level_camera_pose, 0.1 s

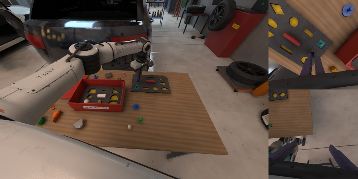R 442 188 64, 0 100 0, 96 0 -29, 128. L 26 467 509, -8 99 8, -73 0 -68, 11. Base. Head 17 49. Camera 521, 0 76 65, 100 0 0
R610547266500600500596500471128 L507617377492599508427500432011 B500500500 E500500

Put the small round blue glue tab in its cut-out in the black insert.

L507618378492599509426500433000 E499500
